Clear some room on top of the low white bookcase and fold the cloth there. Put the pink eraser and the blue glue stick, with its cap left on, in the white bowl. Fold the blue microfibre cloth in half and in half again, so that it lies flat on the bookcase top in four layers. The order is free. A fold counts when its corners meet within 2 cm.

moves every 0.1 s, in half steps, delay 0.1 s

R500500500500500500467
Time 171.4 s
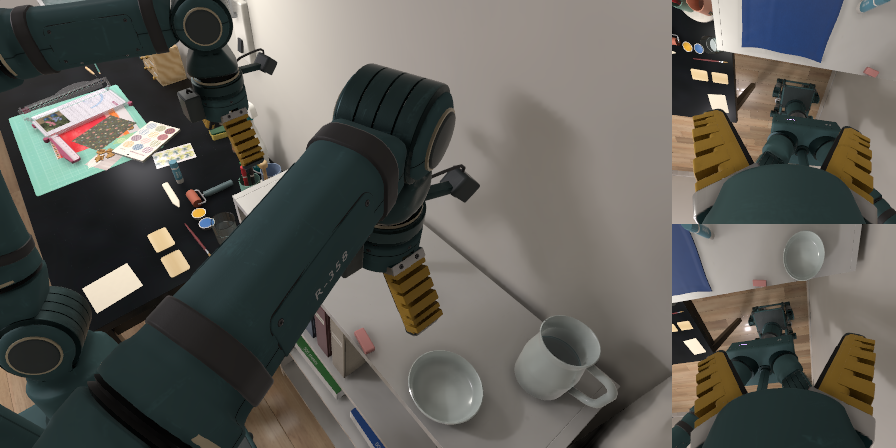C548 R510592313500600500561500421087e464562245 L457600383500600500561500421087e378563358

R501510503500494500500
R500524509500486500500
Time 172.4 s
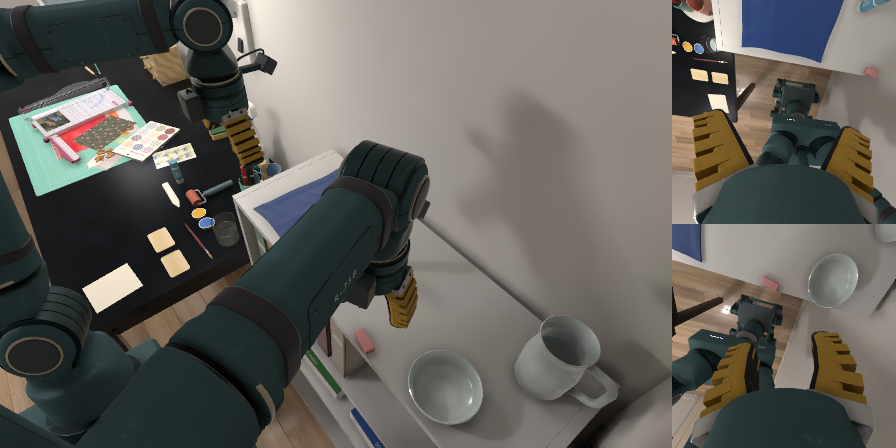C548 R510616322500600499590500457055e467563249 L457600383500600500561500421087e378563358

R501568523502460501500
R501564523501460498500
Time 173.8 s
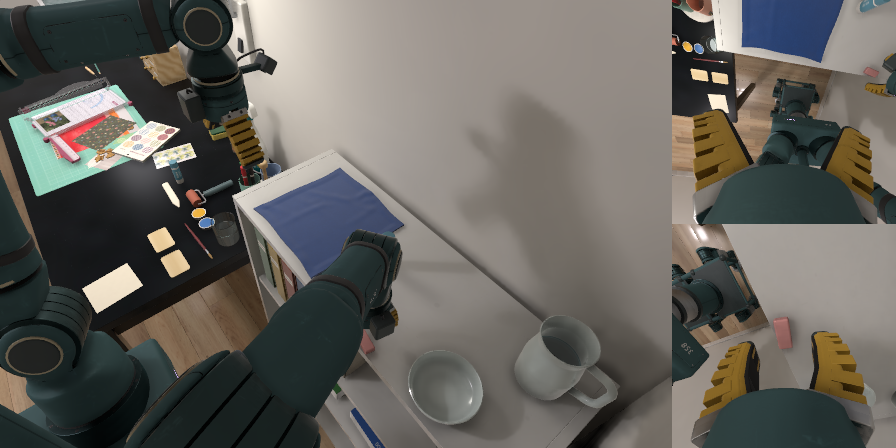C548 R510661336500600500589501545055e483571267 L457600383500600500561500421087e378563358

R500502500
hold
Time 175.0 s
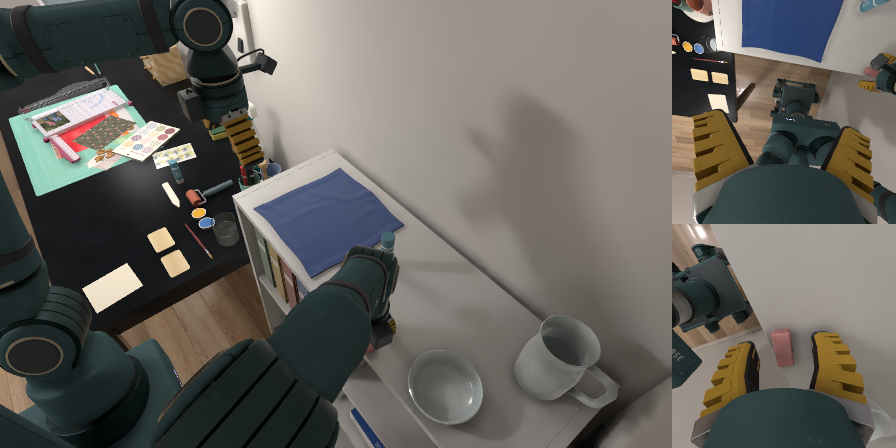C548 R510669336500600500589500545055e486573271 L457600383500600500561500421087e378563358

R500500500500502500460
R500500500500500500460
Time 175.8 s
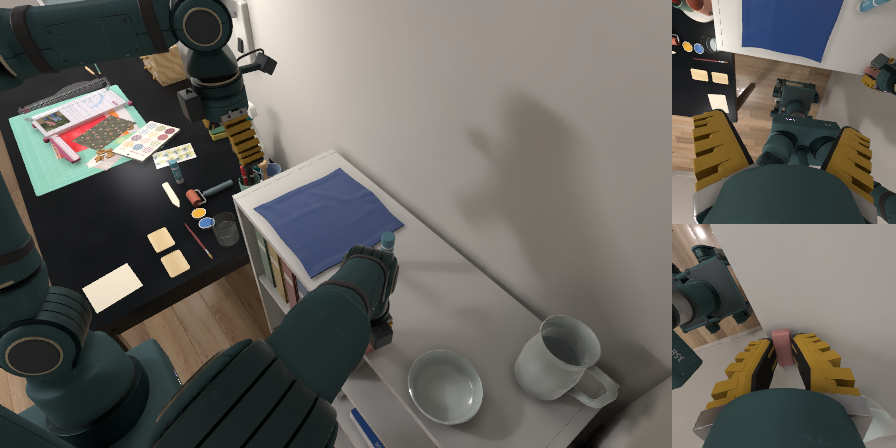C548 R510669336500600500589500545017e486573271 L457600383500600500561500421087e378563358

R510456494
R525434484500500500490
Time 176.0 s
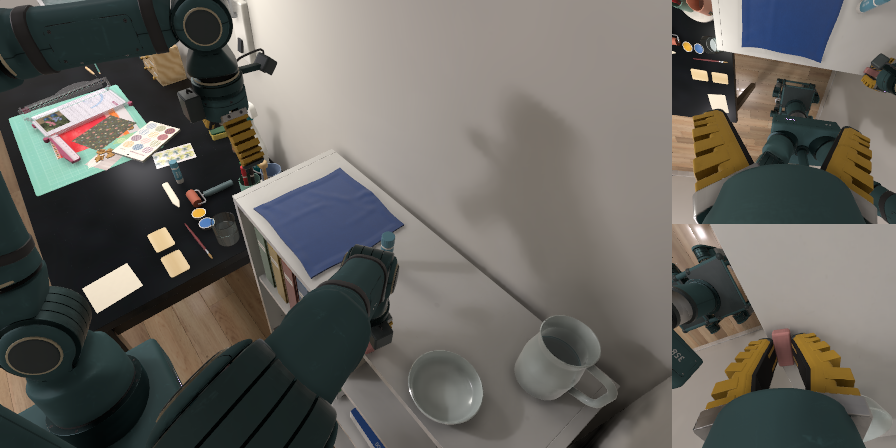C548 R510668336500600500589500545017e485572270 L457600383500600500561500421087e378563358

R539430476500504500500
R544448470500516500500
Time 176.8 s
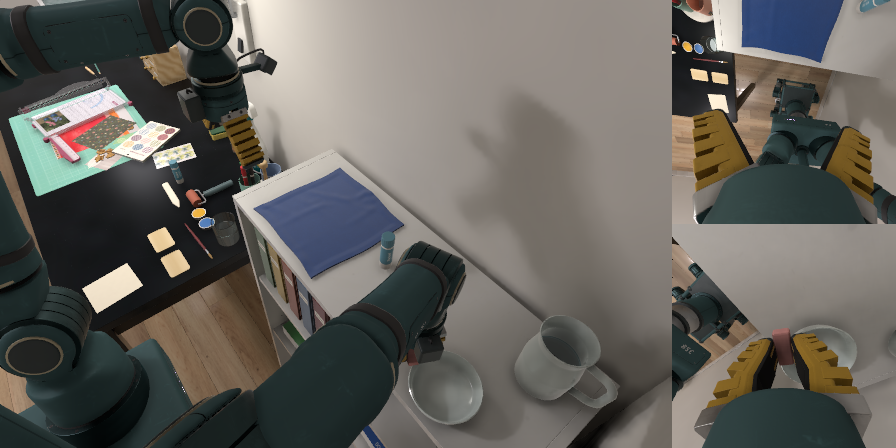C548 R529654324500600500599500517015e484571261 L457600383500600500561500421087e378563358

R562502459500532500500
R547502469500524500500
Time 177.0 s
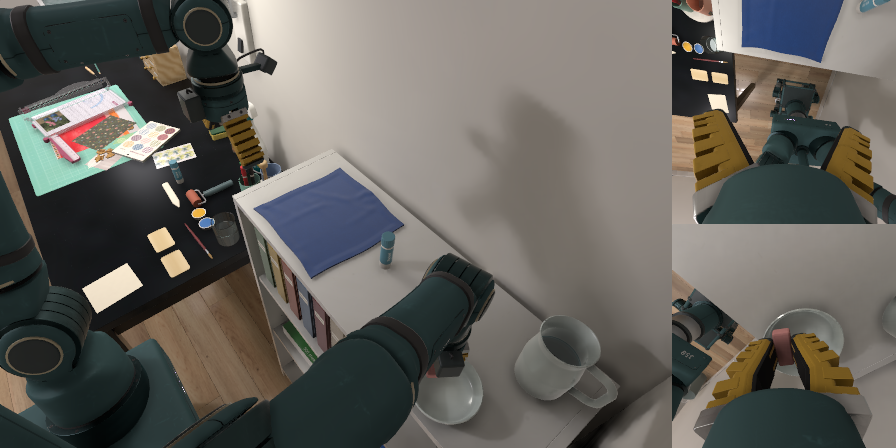C548 R536654319500600500600500503016e486572260 L457600383500600500561500421087e378563358

R533502477498518499500
R516500488498510499506
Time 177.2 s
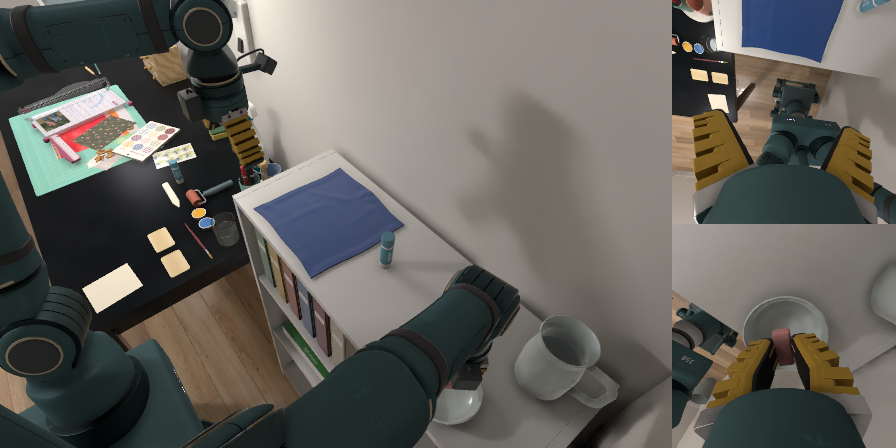C548 R542654315499600500600501494016e487573260 L457600383500600500561500421087e378563358

R505500496
hold
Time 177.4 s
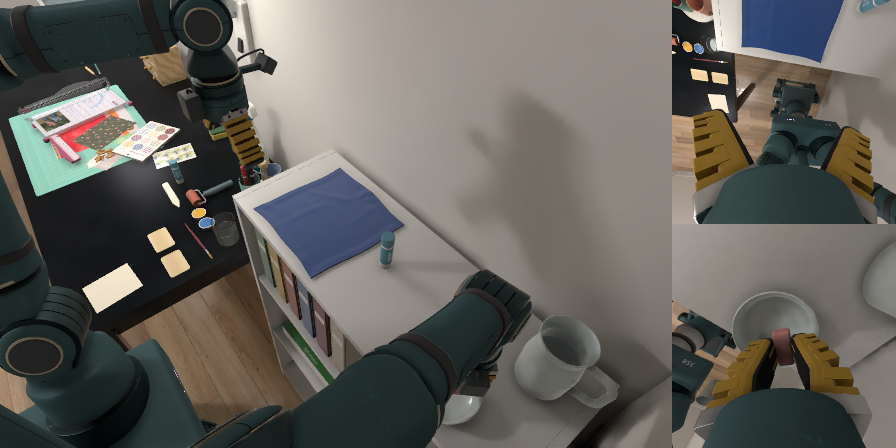C548 R544655314500600500599500490016e488573260 L457600383500600500561500421087e378563358

hold
R500500500500500500504
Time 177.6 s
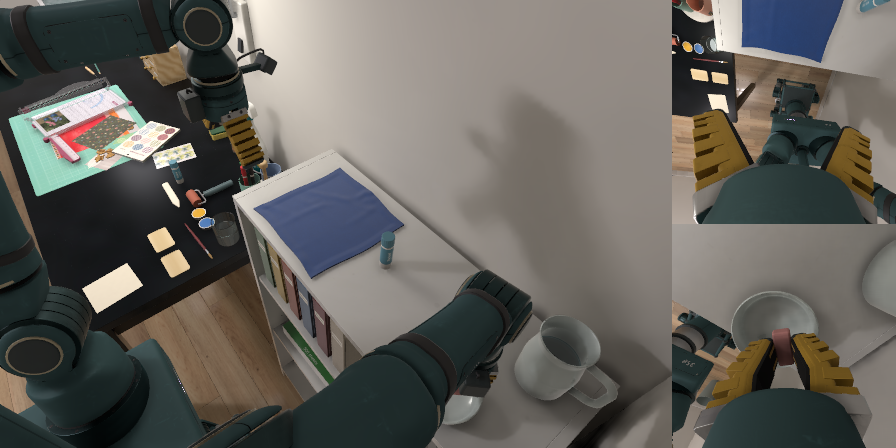C548 R544654314500600500599500490016e488573260 L457600383500600500561500421087e378563358

hold
hold
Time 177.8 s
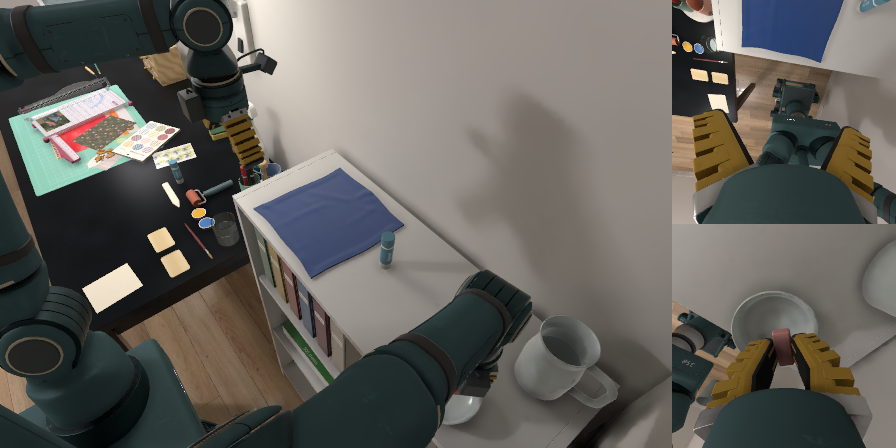C548 R544654314500600500599500490016e488573260 L457600383500600500561500421087e378563358

R500516500501500494504
R499532502500500488500
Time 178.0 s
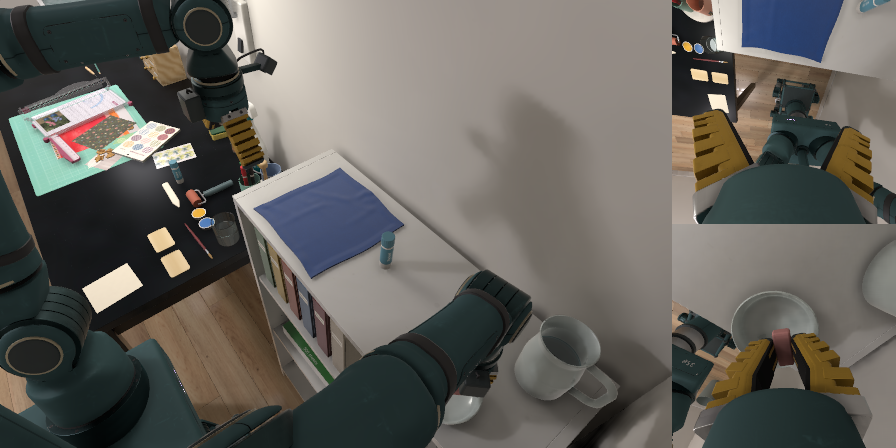C548 R544654314500600500599500490016e488573260 L457600383500600500561500421087e378563358

R497544501500500484500
R499546502498500483500
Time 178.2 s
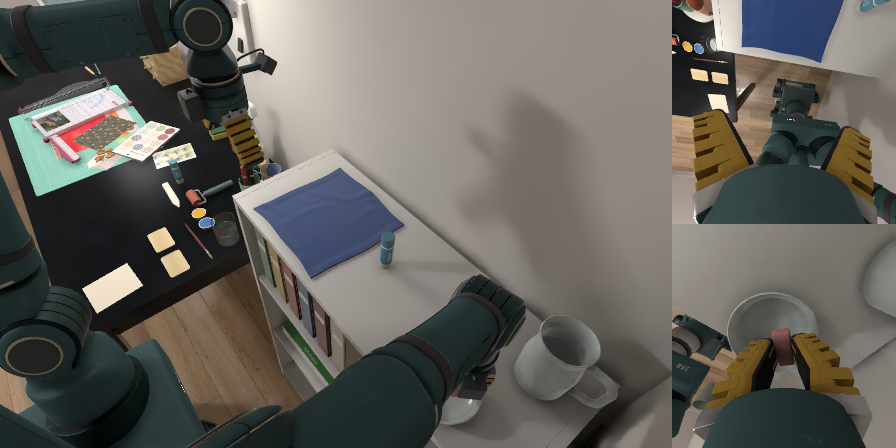C548 R544658314503600500599496490016e488573260 L457600383500600500561500421087e378563358

R499542502498500483500
R499534502498500487512
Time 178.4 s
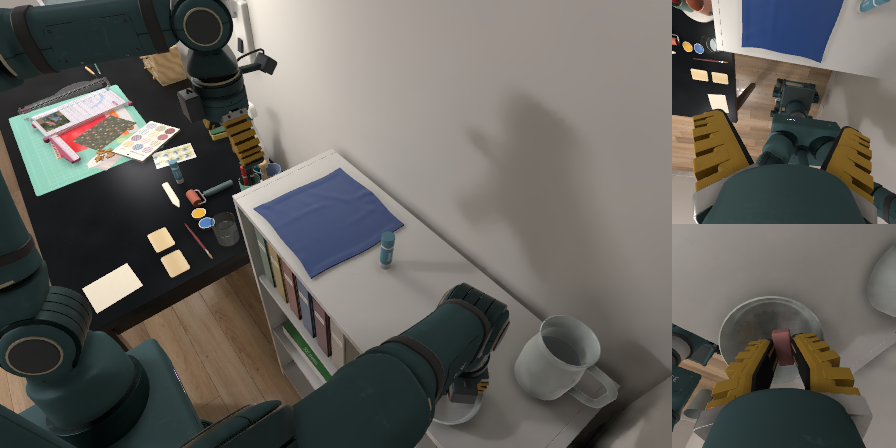C548 R543662314510600499599490490016e488573261 L457600383500600500561500421087e378563358

R498518499499500493500
R498508499
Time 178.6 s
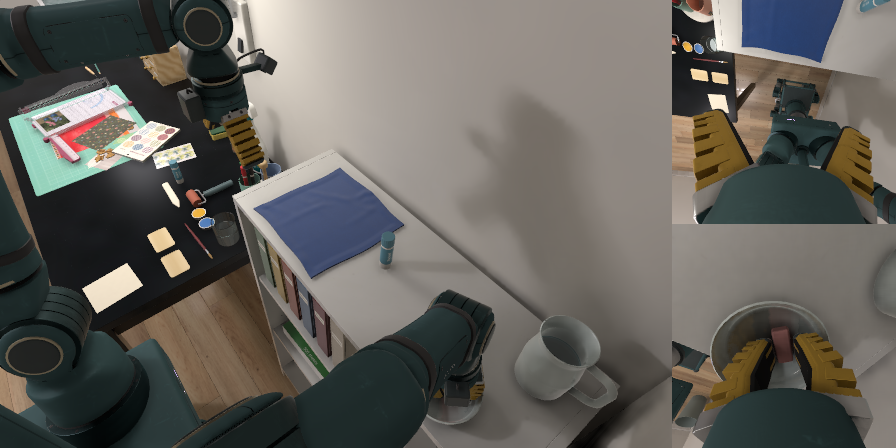C548 R543666314514599499598485490027e488573262 L457600383500600500561500421087e378563358

hold
hold
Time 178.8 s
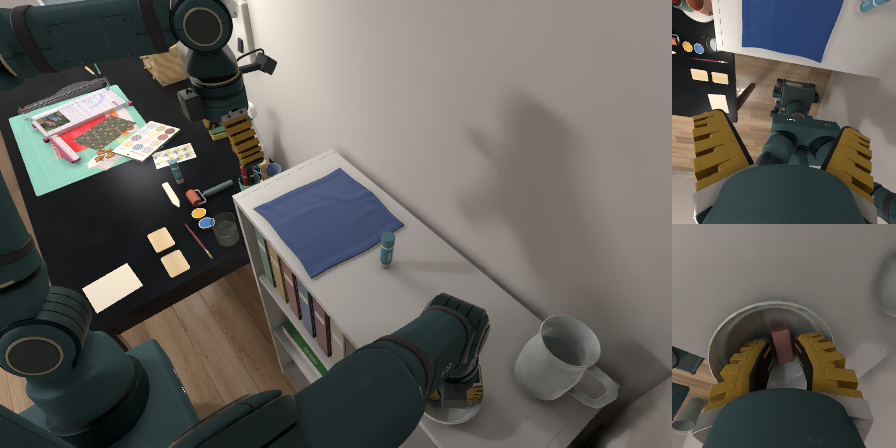C548 R543667314516599499598484490026e487573262 L457600383500600500561500421087e378563358

hold
R500478500
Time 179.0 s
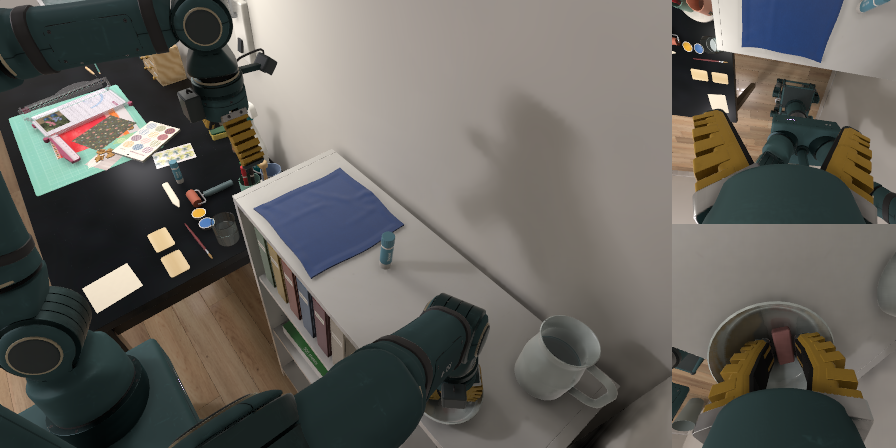C548 R543667314516599499598484490026e488573262 L457600383500600500561500421087e378563358

R501454503500500500532
R498426512502504501500
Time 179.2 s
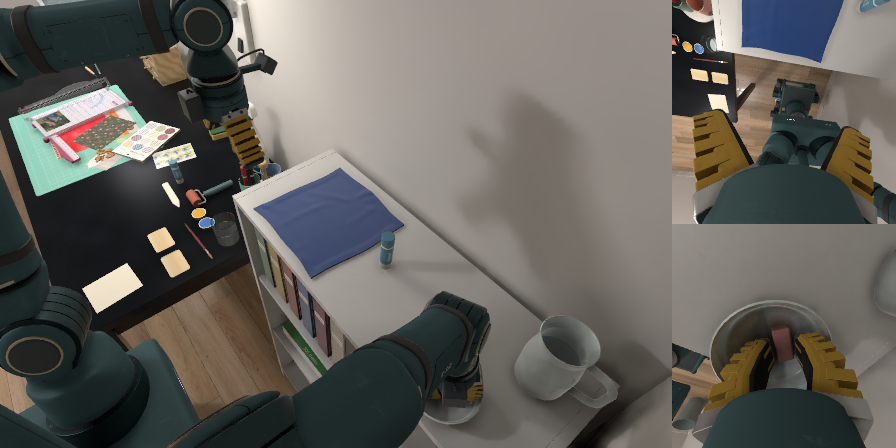C548 R543664314516599499598484490026e487573262 L458600383500600500561500421087e378563358

R492416523501508503500
R486412545501514507500
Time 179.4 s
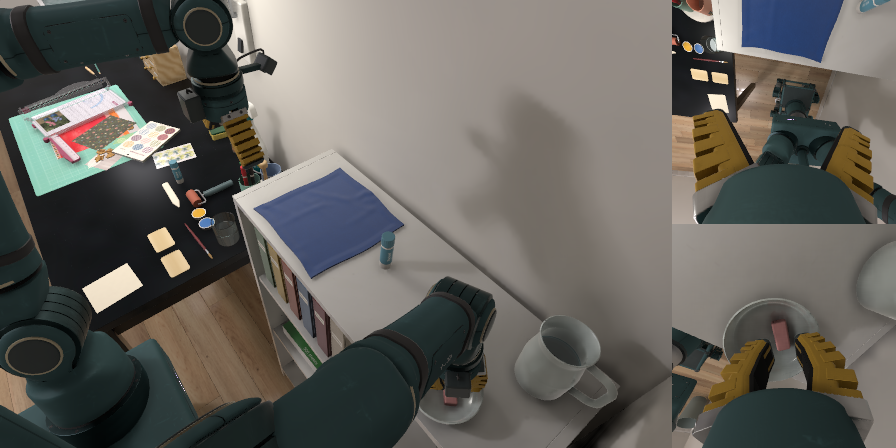C548 R543656316515599499598485488026e485571260 L457600383500600500561500421087e378563358

R480424564502518508500
R474446584502520508500
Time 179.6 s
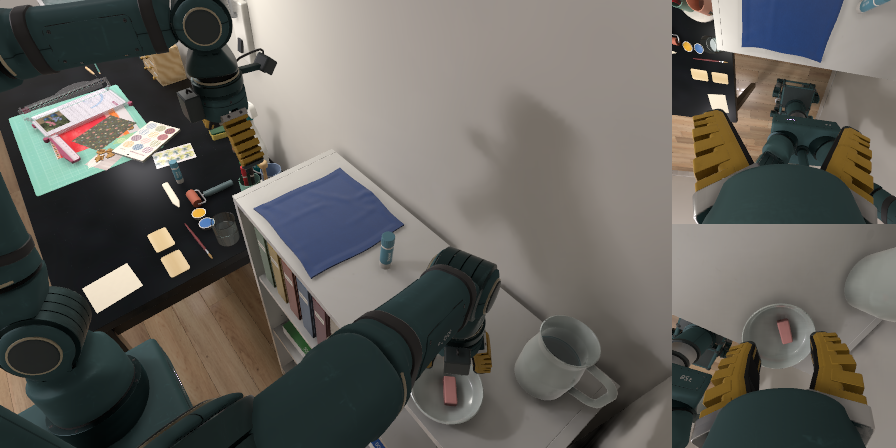C548 R541647320513599498598487483059e483570261 L457600383500600500561500421087e378563358

R469470595501518507500
R467488603501516507500
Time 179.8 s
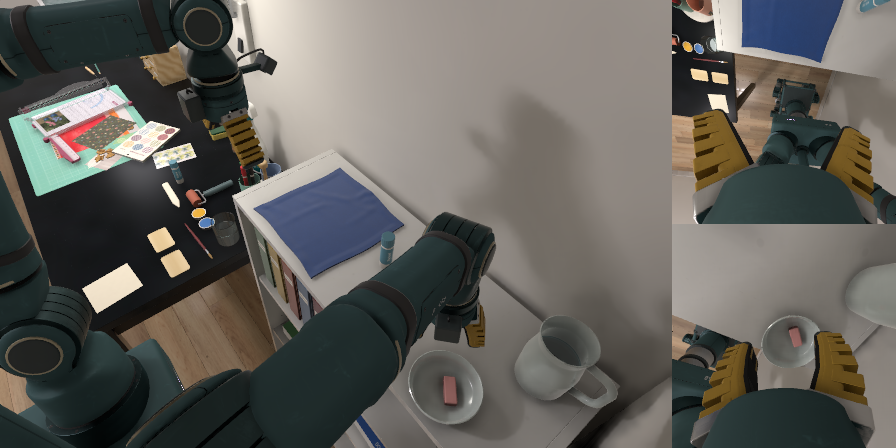C548 R538642329510600499596490476059e483570264 L457600383500600500561500421087e378563358

R467500603502514505500
R466504605503514506500
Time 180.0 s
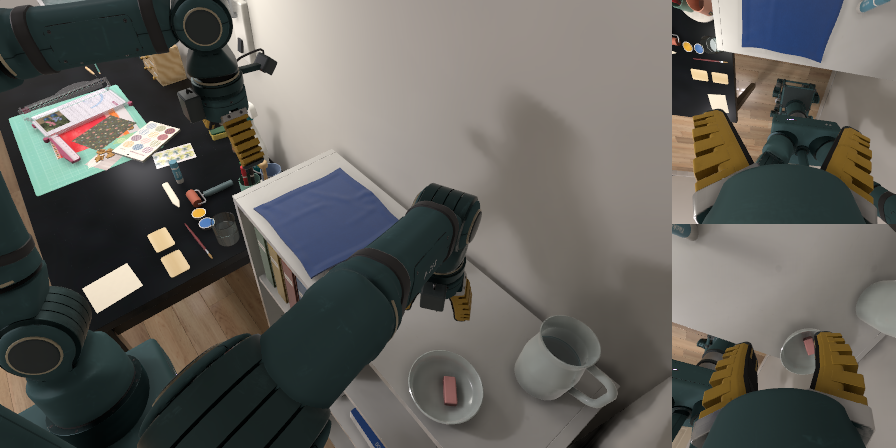C548 R535642340507600498595492470059e485572271 L457600383500600500561500421087e378563358

R468504601502514505500
R467504603502514505500
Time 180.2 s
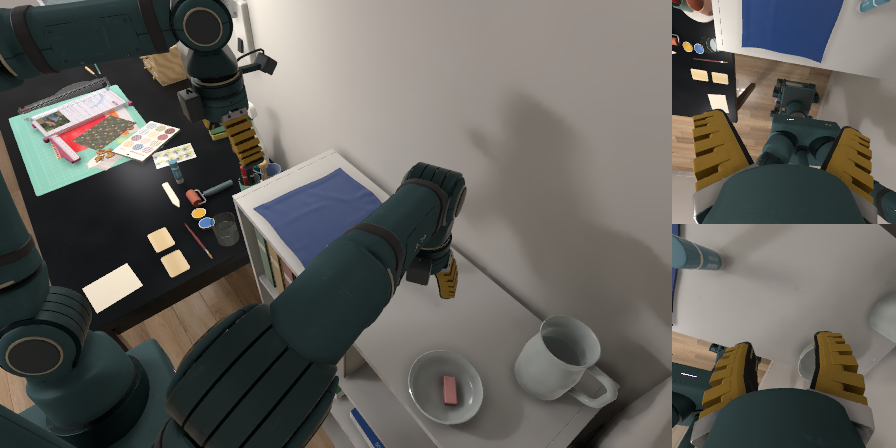C548 R532642350505600499594495466059e486575279 L457600383500600500561500421087e378563358

R467504603502512505500
R469504597503512504500
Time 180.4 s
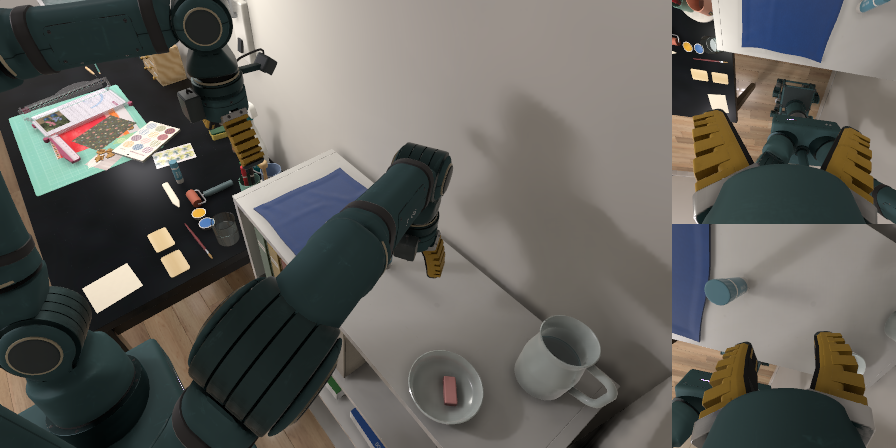C548 R528642361503600499592497461059e486578287 L457600383500600500561500421087e378563358

R472502587503510504500
R477502570503508504500
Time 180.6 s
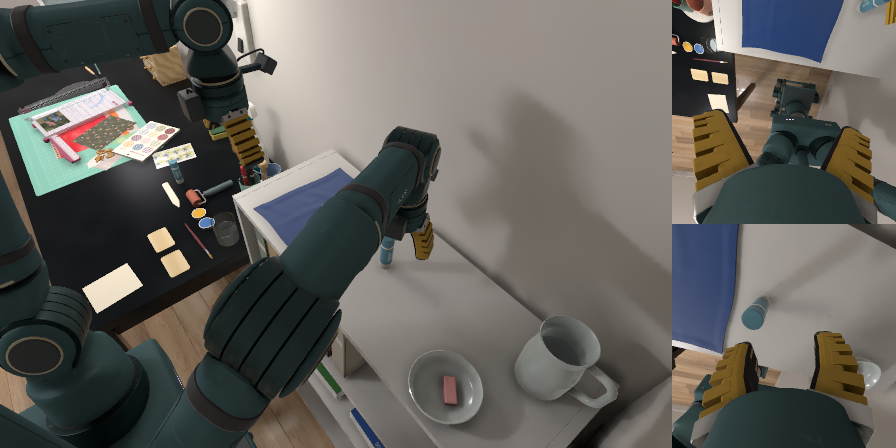C548 R525643371502600499590498457059e486582295 L457600383500600500561500421087e378563358

R484502549501506503500
R493502526502504501500
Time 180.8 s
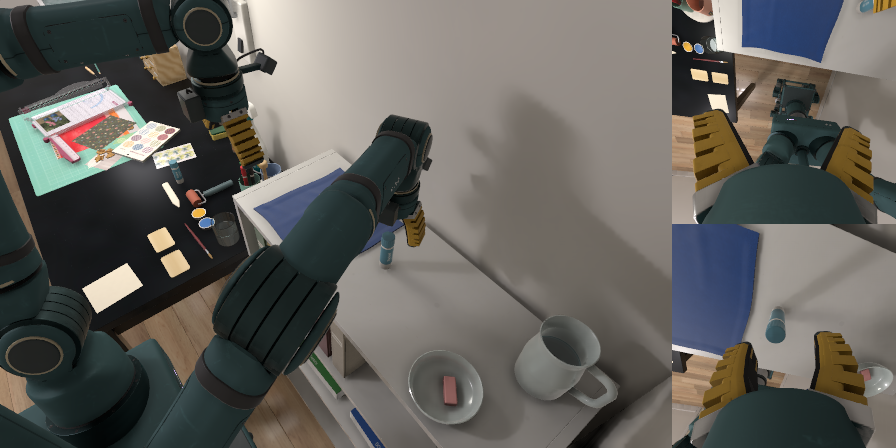C548 R523643378500600499589500455059e486586301 L457600383500600500561500421087e378563358

hold
hold
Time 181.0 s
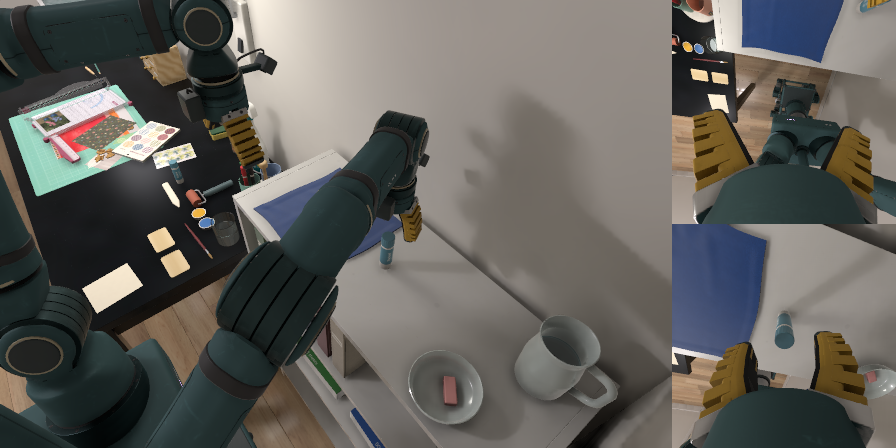C548 R522643380500600500589500454059e485587304 L457600383500600500561500421087e378563358

hold
R500518500
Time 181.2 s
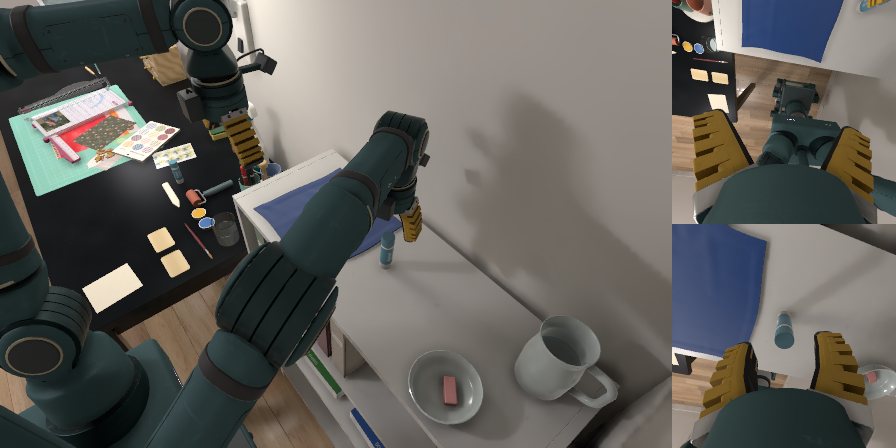C548 R522643380500600500589500454059e485587304 L457600383500600500561500421087e378563358

R501540498
R499560497
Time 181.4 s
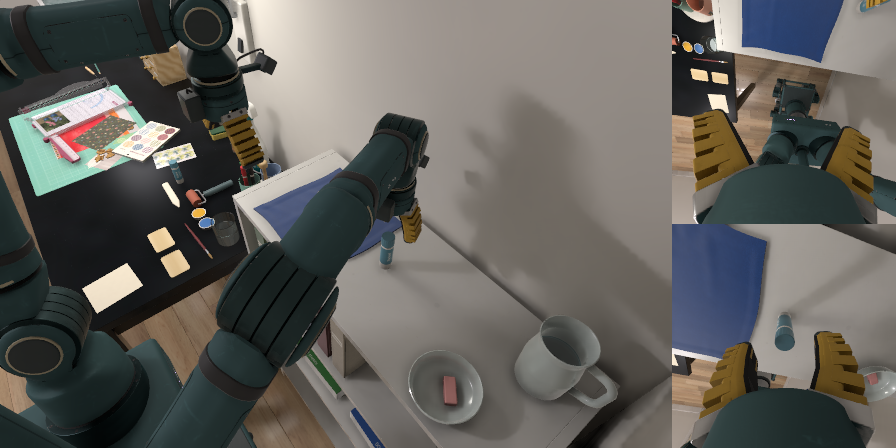C548 R522645380500600500589500454059e486587304 L457600383500600500561500421087e378563358

R501564498
R500556500
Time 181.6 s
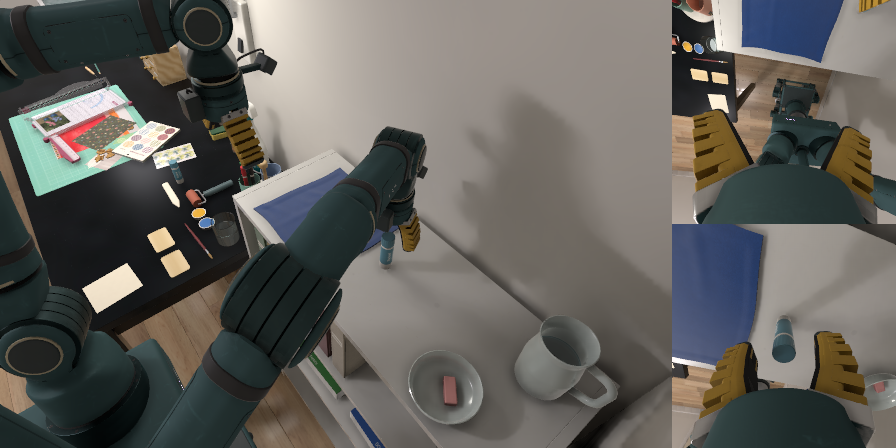C548 R522651380500600500589500454059e486588304 L457600383500600500561500421087e378563358

R500542500
R498522499
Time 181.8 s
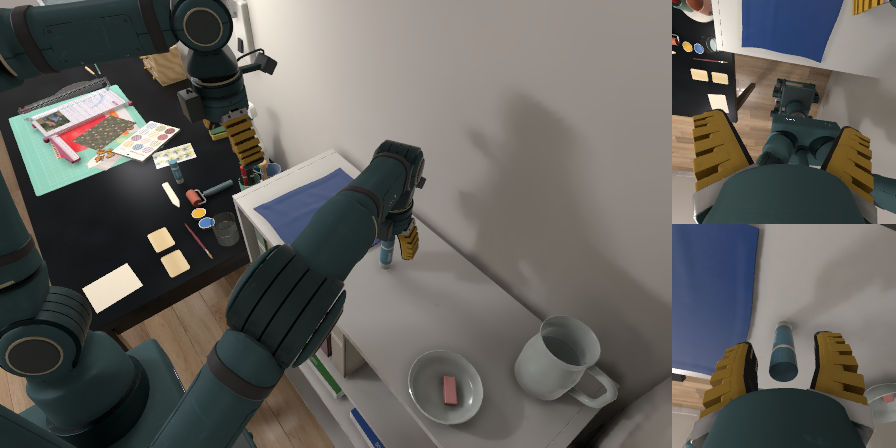C548 R522657380500600500589500454059e487589305 L457600383500600500561500421087e378563358

hold
hold
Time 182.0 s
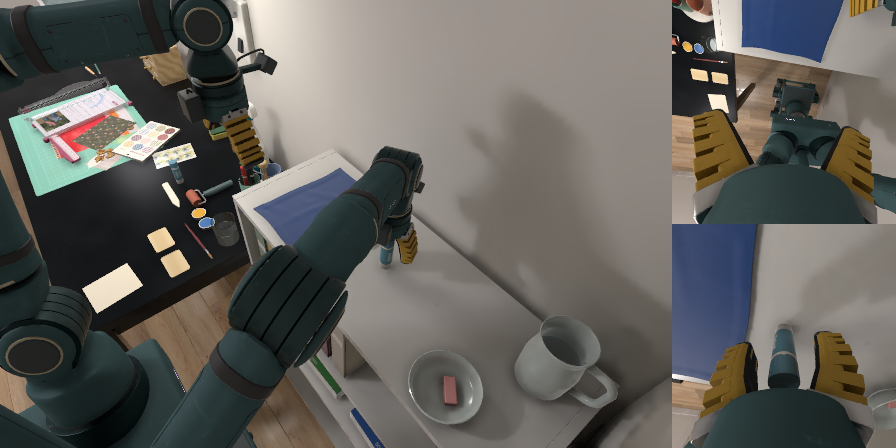C548 R522659379500600500589500454059e488590305 L457600383500600500561500421087e378563358

R500500500500500500460
R500500500500500500460
R500500500500500500460
hold
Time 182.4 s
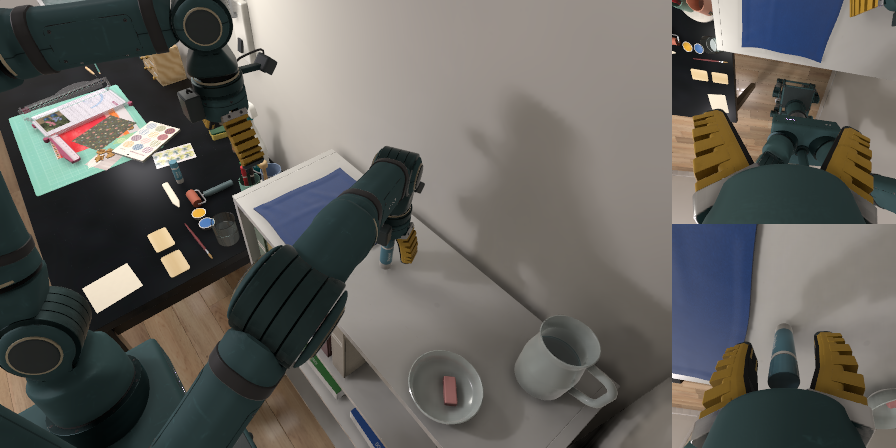C548 R522659379500600500589500454059e488590305 L457600383500600500561500421087e378563358

hold
R500500500500500500470
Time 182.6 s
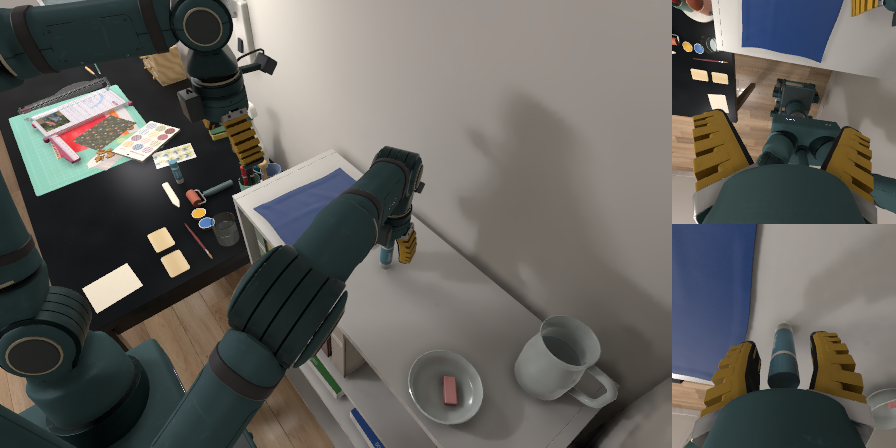C548 R522659379500600500589500454044e488590305 L457600383500600500561500421087e378563358

hold
hold
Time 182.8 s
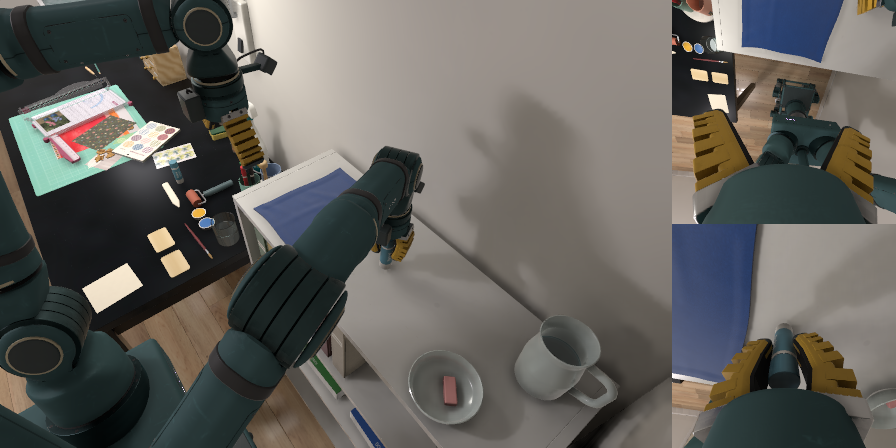C548 R522659379500600500589500454022e488590305 L457600383500600500561500421087e378563358

hold
R500500500500500500490
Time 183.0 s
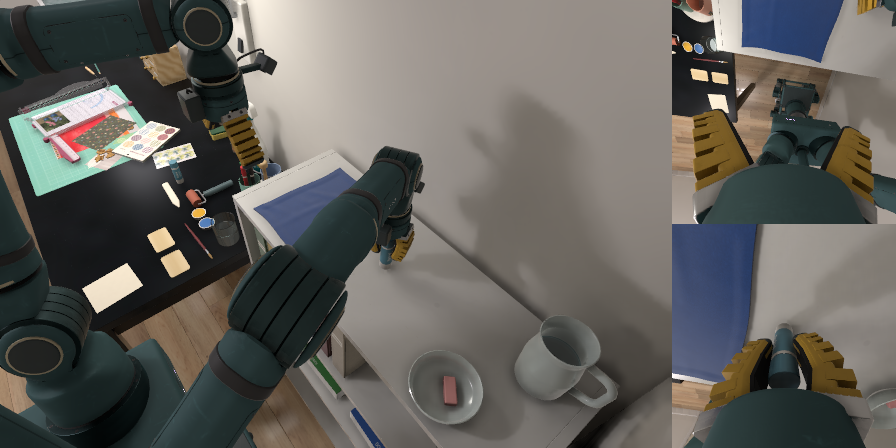C548 R522659379500600500589500454022e488590305 L457600383500600500561500421087e378563358

R500502500500500500491
hold
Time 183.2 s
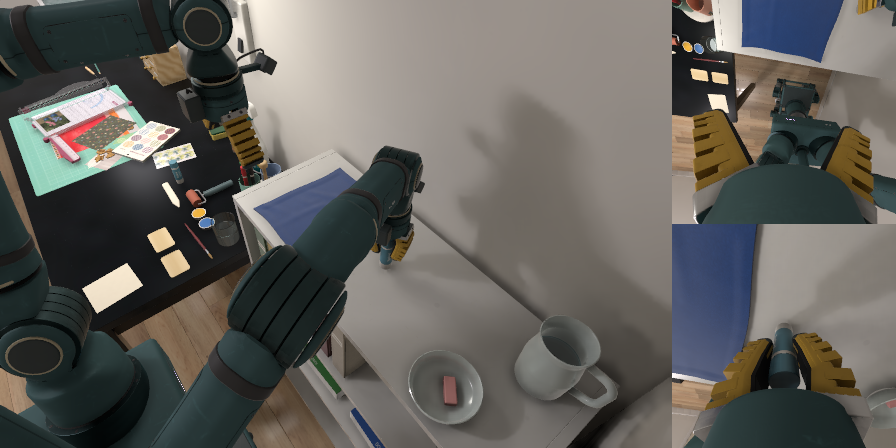C548 R522659379500600500589500454020e488590305 L457600383500600500561500421087e378563358

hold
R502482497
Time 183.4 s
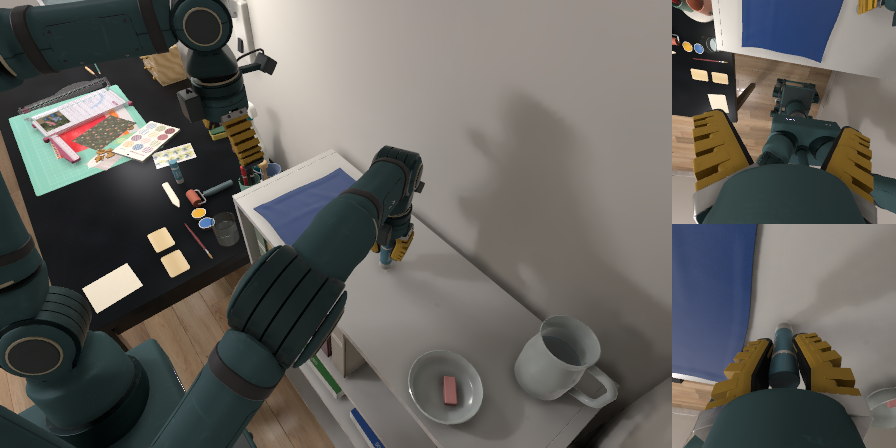C548 R522658379500600500589500454019e488590305 L457600383500600500561500421087e378563358

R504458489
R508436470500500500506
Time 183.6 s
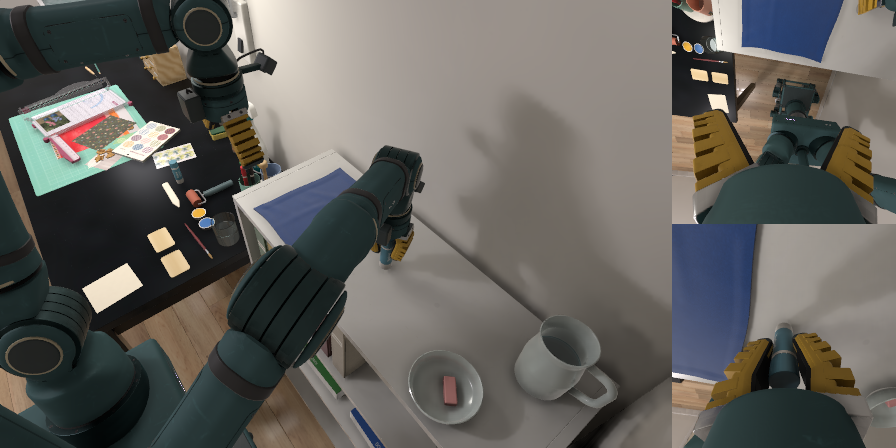C548 R522658379500600500589500454019e487589305 L457600383500600500561500421087e378563358

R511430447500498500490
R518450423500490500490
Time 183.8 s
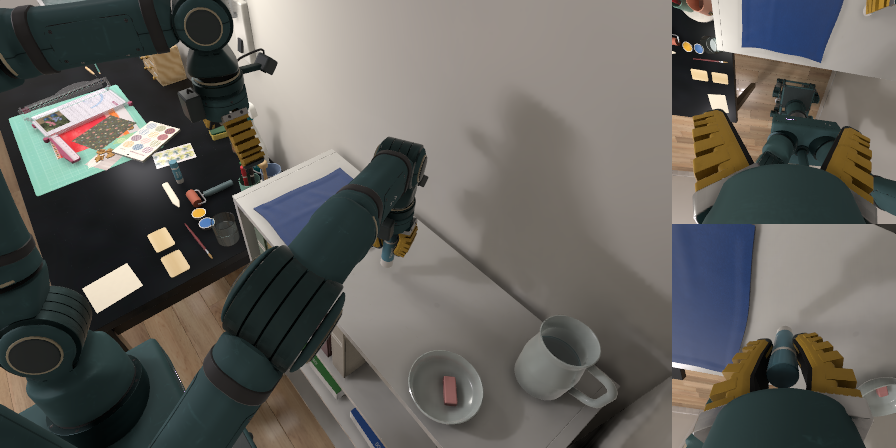C548 R523651377500600500589500454021e487587302 L458600383500600500561500421087e378563358

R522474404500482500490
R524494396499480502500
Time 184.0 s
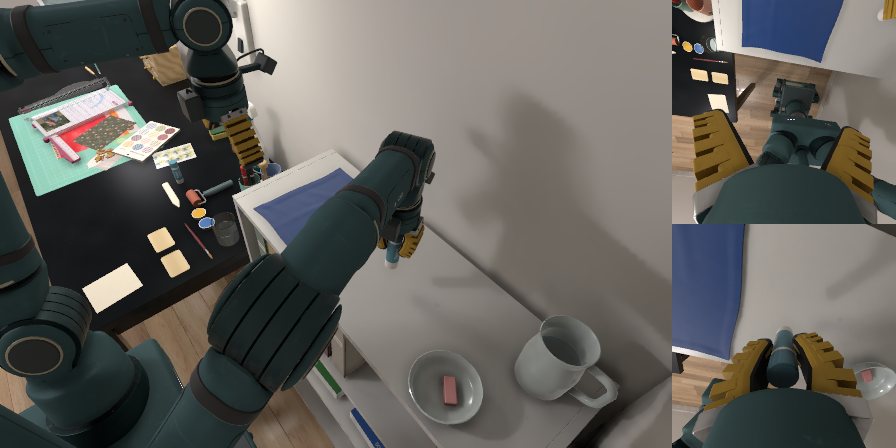C548 R525645369500600500590500456021e486582295 L457600383500600500561500421087e378563358

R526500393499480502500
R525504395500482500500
